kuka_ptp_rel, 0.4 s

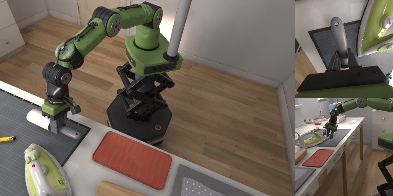R joints -35 72 0 45 -4 45 84, 530 372 823, 22 22 -95, 69 66 31, 25. Torso joints 180. Camera 429 818 1432, -34 -59 -74, -91 39 12

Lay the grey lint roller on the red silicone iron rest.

PTP_REL {A1 0.02, A2 -1.48, A3 0.19, A4 0.12, A5 0.16, A6 1.38, A7 -0.06}
GRIP(0.0)
